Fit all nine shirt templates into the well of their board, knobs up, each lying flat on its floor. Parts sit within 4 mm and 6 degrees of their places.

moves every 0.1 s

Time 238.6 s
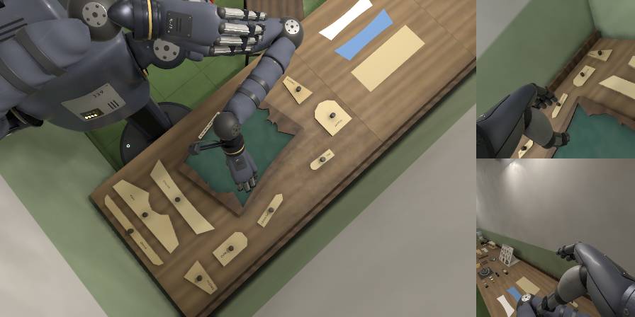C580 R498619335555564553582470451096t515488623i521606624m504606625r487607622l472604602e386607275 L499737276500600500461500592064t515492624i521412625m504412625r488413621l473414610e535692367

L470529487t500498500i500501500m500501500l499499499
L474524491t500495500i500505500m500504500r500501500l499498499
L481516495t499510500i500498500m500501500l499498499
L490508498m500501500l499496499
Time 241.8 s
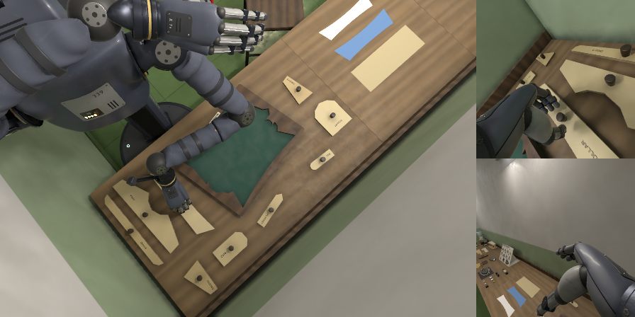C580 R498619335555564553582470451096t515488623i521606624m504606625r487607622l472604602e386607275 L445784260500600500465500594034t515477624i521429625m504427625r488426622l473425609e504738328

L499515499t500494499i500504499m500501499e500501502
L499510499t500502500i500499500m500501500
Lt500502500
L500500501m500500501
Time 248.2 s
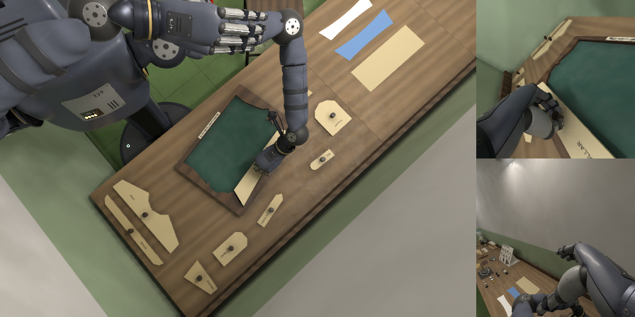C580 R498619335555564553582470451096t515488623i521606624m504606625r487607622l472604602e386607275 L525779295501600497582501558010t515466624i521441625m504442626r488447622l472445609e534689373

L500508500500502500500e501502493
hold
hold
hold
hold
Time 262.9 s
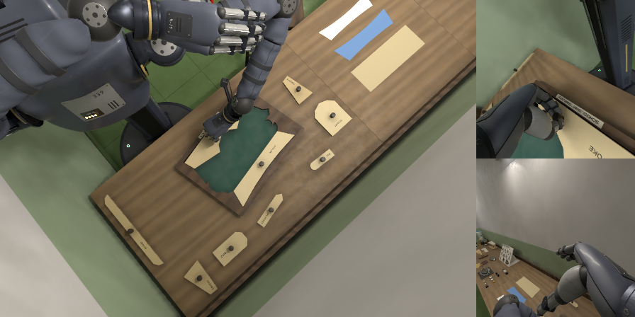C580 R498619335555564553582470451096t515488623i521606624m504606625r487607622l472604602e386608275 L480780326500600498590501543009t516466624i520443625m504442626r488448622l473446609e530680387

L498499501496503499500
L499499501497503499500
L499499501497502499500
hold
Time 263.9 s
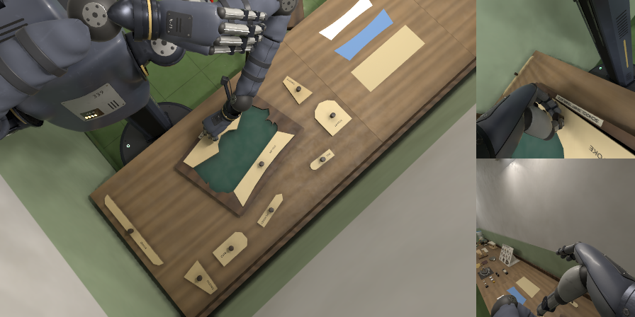C580 R498619335555564553582470451096t515488623i521606624m504606625r487607622l472604602e386608275 L480780326502600493592502540009t516466624i519443625m504442626r488448622l473446609e530679388

hold
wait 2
L499500501
L499501501499500501500
L500502501
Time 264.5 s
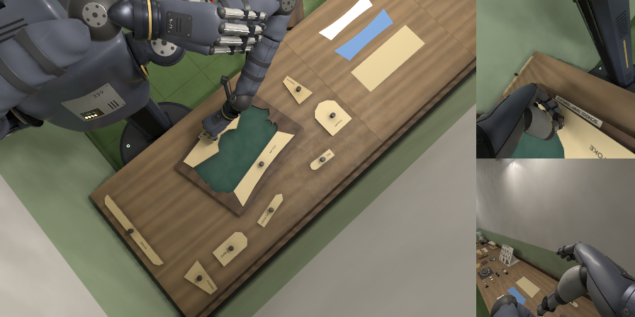C580 R498619335555564553582470451096t515488623i521606624m504606625r487607622l472604602e386608275 L480781327501600492592502540009t516466624i519443625m505442626r488448622l473446609e529679388

L500503500
L499504500
L500505500t501470487
L500505500
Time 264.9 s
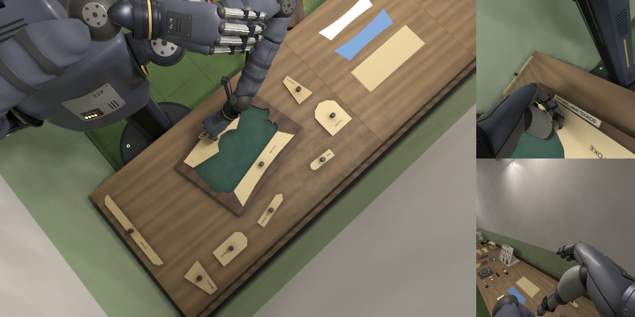C580 R498619335555564553582470451096t515488623i521606624m504606625r487607622l472604602e386608275 L480783327500600492592503540009t516466624i519443625m505442626r488448622l473446609e530680387

L500504500
hold
L500501500
hold
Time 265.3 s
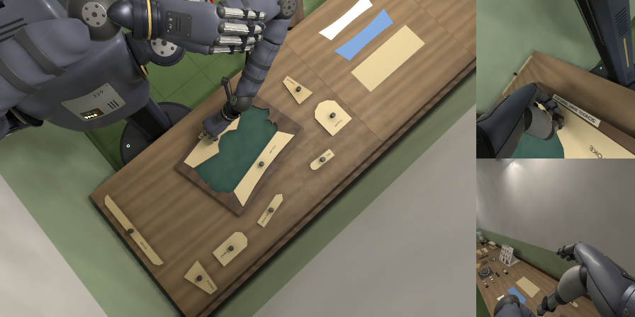C580 R498619335555564553582470451096t515488623i521606624m504606625r487607622l472604602e386608275 L480783327501600492592503540009t515467624i519443625m505441626r488448622l473446609e530681386

hold
Lt500484495i501509497m500508497
Lt501500500i500501500m500501500
Lt500501500i500498500m500499500r500498500l500498500
Lt500502500i499497500m500497500r500497500l500497500
Lt500503499i499496499m500496499r500495500l500495500
Lt500507500i500492500m500492499r500492499l500491500
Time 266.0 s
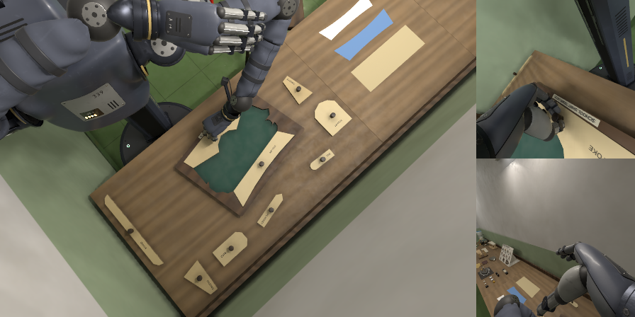C580 R498619335555564553582470451096t515488623i521606624m504606625r487607622l472604602e386608275 L480784327501600492592503540016t515470624i519440625m505438626r488445622l473443609e530681386

Lt500509500i501488500m500490499r500488500l500489500
Lt500506501i502491501m500493500r500490500l500491500
Li502496500r500490501l500491500
Lr500494500l500494500
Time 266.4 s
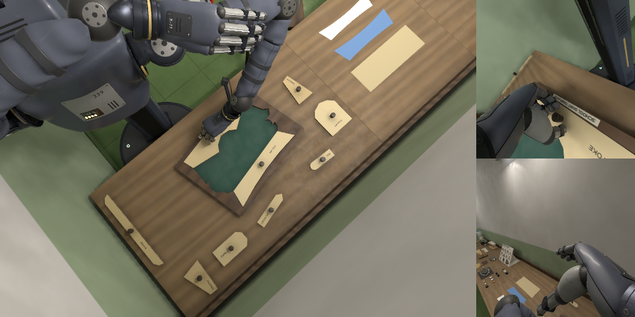C580 R498619335555564553582470451096t515488623i521606624m504606625r487607622l472604602e386608275 L480784327501600492592503540033t515478624i520429625m505429625r488433622l473432609e530681386

Lt500499500m499500500
Ll500498500
hold
hold
L500489500
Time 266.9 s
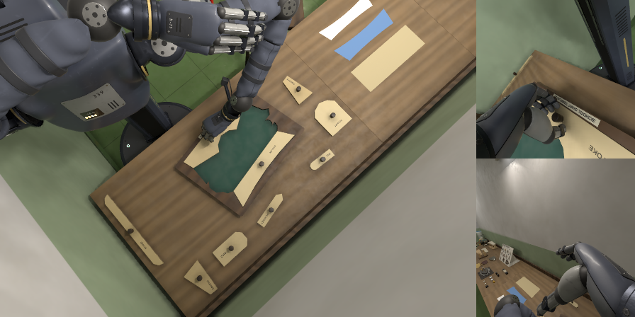C580 R498619335555564553582470451096t515488623i521606624m504606625r487607622l472604602e386608275 L480784327501600492592503540032t515477624i521430625m504429626r488429622l473427609e530681386

L500479499500499500500
L499476498501496500500
L496479495501492500500
L491487486501487501500
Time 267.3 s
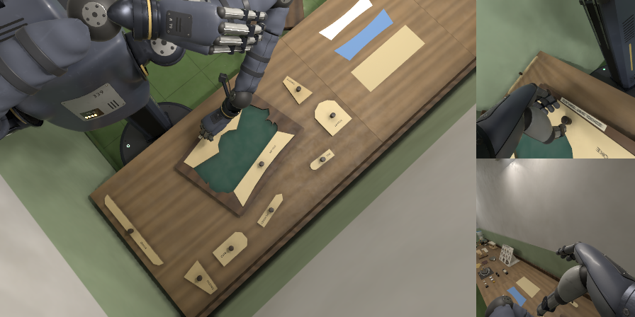C580 R498619335555564553582470451096t515488623i521606624m504606625r487607622l472604602e386608275 L479775326501600493589502545032t515477624i521430625m504429626r488429622l473427609e528677392

L486495476502485501500
L483499470502486501500
L482499467502487501500
L480499466501487501500t500501500m500499500r500499500l500499500
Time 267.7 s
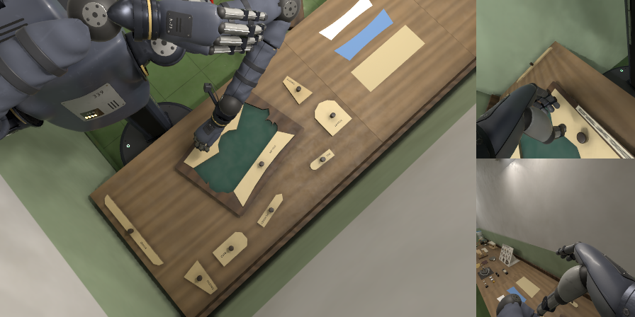C580 R498619335555564553582470451096t515488623i521606624m504606625r487607622l472604602e386608275 L472773314501600496578502562032t515477624i521430625m504429626r488429622l473427609e532682383

L477499464501487500500
L474499462501486501500
L474499460500486501500
L474499460500487501500i500499501
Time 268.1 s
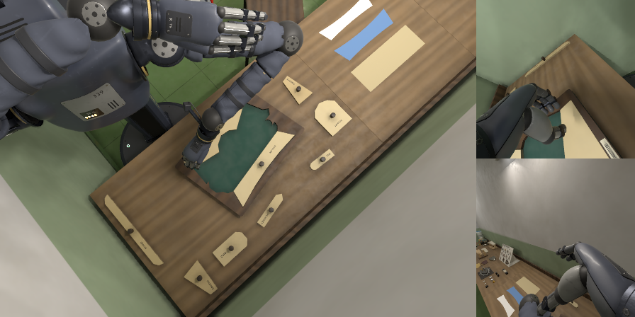C580 R498619335555564553582470451096t515488623i521606624m504606625r487607622l472604602e386608275 L462773298501600497565501576033t515477624i521430625m504428626r488428622l473426609e535695364

L474499461501487501500
L473499462501487500500i500499500e490532450
L471499462501487500500
L469498463501487501500t500501500r500499500l500499500
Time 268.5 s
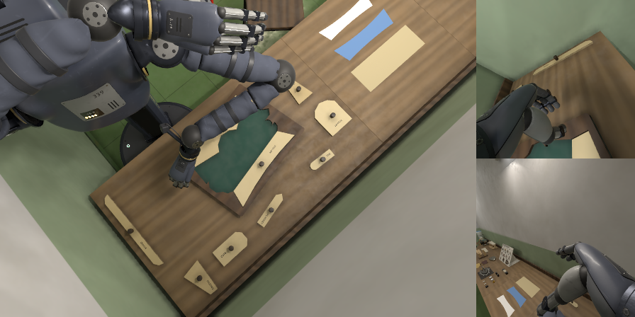C580 R498619335555564553582470451096t515488623i521606624m504606625r487607622l472604602e386608275 L450773282500600499549500587034t515477624i521429625m504428626r488428622l473426609e530709343

L468499465500487501500
L469499466499488501500
L469499466499489502500
L468500466498490502500e469520463
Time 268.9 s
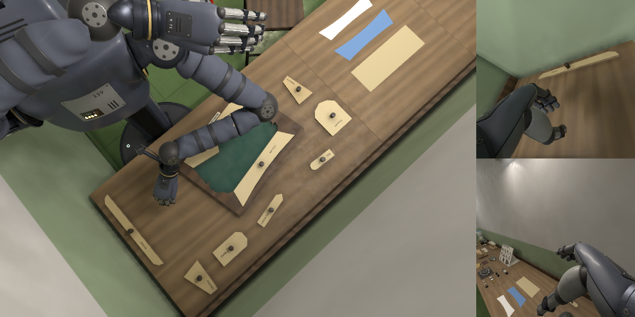C580 R498619335555564553582470451096t515488623i521606624m504606625r487607622l472604602e386608275 L436773267498600499532501595035t515478624i521428625m504428626r488427622l473426609e519721325

L468502466498490502500
L468503466498490502500m500499500
L468503466498490502500
L468502466498489502500e461513472
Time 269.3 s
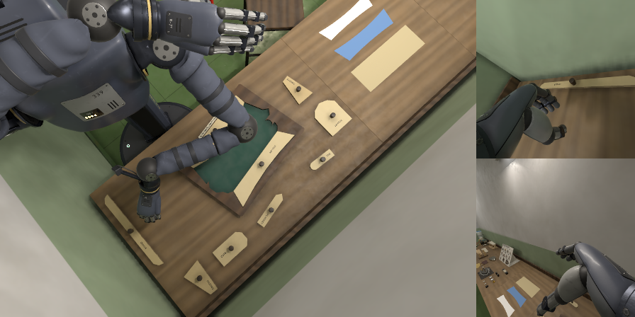C580 R498619335555564553582470451096t515488623i521606624m504606625r487607622l472604602e386607275 L422774252495600497518504598035t515478624i521428625m504428626r488427622l473426609e503729312

L468503466498489502500
L468504467498490502500
L467506468499491502500
L471509472499493502500e463504482
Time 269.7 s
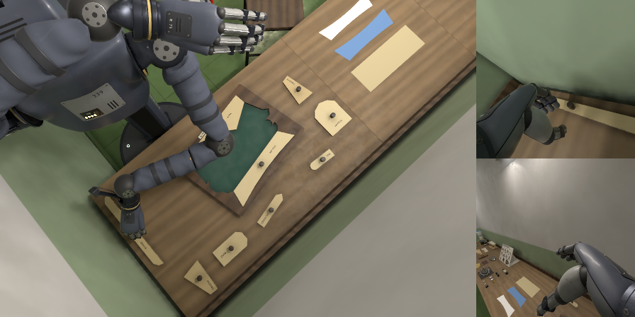C580 R498619335555564553582470451096t515488623i521606624m504606625r487607622l472604602e386607275 L408776238493600495502506600035t515478624i521428625m504427626r488427622l473426609e485733301

L480511480
L489510488
hold
hold
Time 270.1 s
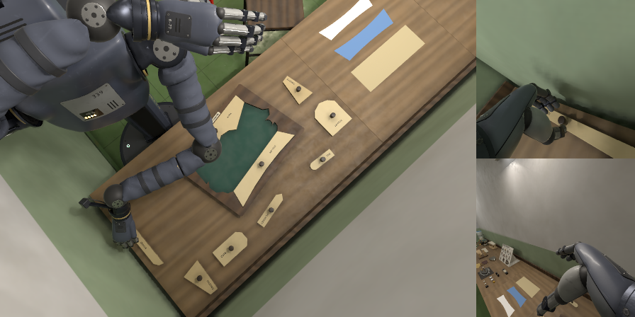C580 R498619335555564553582470451096t515488623i521606624m504606625r487607622l472604602e386607275 L402779231492599494499506600035t515478624i521428625m504427626r488427622l473426609e477734298

hold
hold
L501506500
L502511500
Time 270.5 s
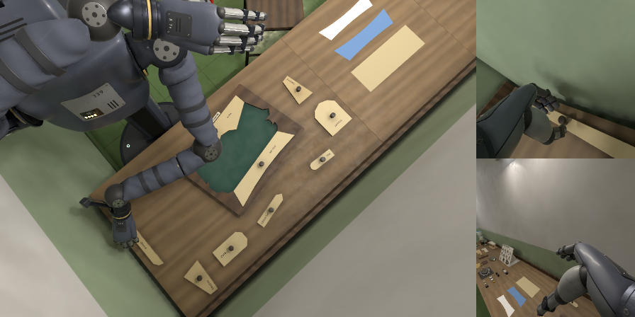C580 R498619335555564553582470451096t515488623i521606624m504606625r487607622l472604602e386607275 L402780232492599493499507600035t515478624i521428625m504427626r488427622l473426609e478734299

L502512500
L501511500
L501512500
L501512500
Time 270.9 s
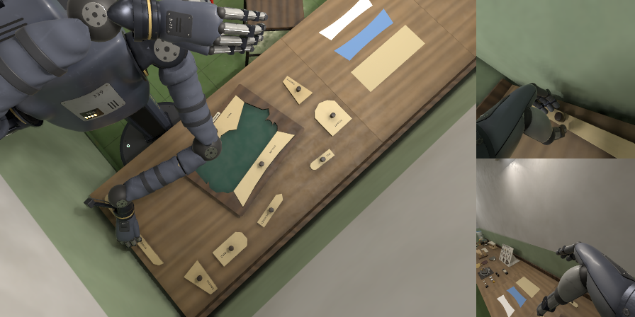C580 R498619335555564553582470451096t515488623i521606624m504606625r487607622l472604602e386607275 L403785232492599493499507600035t515478624i521428625m504427626r488427622l473426609e477736300

L501507501
hold
L500500500
hold
Lt500496500i500503500m500505500r500504500l500503500
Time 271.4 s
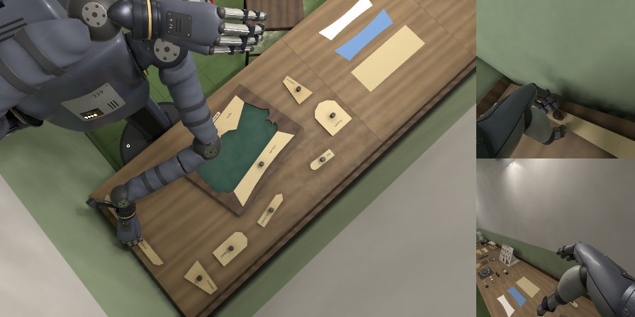C580 R498619335555564553582470451096t515488623i521606624m504606625r487607622l472604602e386607275 L403787232492599493499507600035t515478624i521428625m504427626r488427622l473426609e477736301

Lt500495500i500504500m500506500r500505500l500504500
Lt500495500i500504500r500505500
Lt500495500i500504500m500506500r500505500l500505500
Lt500496500i500504500m500506500r500505500l500505500
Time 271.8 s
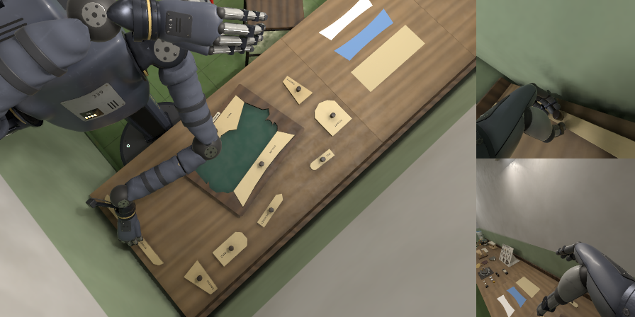C580 R498619335555564553582470451096t515488623i521606624m504606625r487607622l472604602e386607275 L403787232492599493499507600024t515473624i521433625m504434626r488433622l473430610e477736301

Lt500496500i500504500m500506500r500505500l500505500
Lt500496500i500504500m500506500r500505500l500505500
Lt500496500i500504500m500506500r500505500l500506500
Lt500496500i500505500m500506500r500505500l500506500
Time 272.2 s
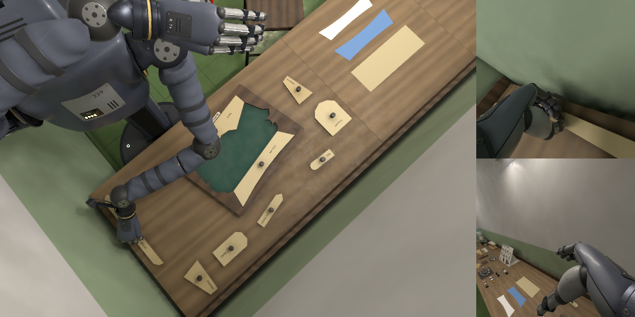C580 R498619335555564553582470451096t515488623i521606624m504606625r487607622l472604602e386607275 L403787232492599493499507600014t515468625i521437625m504441626r488439622l472437610e477736301

Lt500499500i500501500m500501499r500506500l500506500
Lt501488496i500505498m501503498
Lt502476491i500511496m501505497
Lt503470486i499515494m501508496
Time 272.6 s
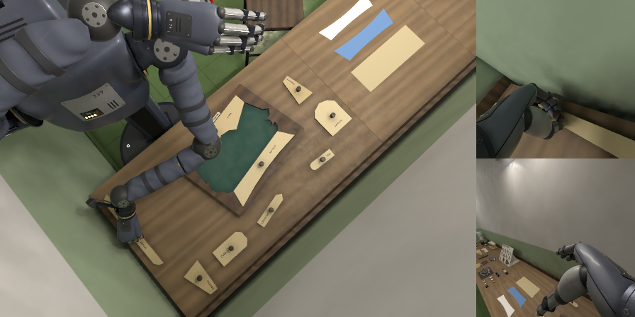C580 R498619335555564553582470451096t515488623i521606624m504606625r487607622l472604602e386607275 L403787232492599493499507600010t516466624i521438625m504442625r488445622l472443610e477736301

Lt503472488i499516494m500509496
Lt502476490r500501500l500502500
Lt501482494i499514496m501508497
Lt501482493i499514495m501506497
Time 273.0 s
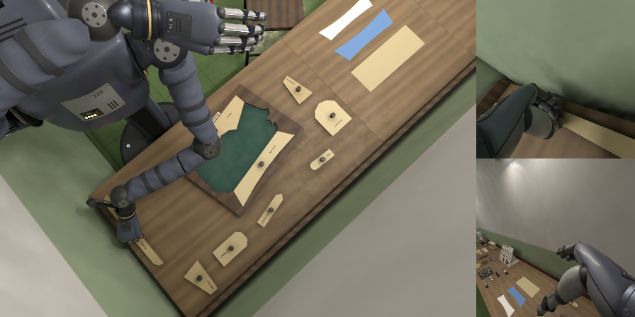C580 R498619335555564553582470451096t515488623i521606624m504606625r487607622l472604602e386607275 L403787232492599493499507600008t516464624i521437625m503444625r488446622l472444610e477736301

L500498500m501505498
L500490500
L501480501500499500500e505493494
L508473507500497500500t501480492i499515495m501506497
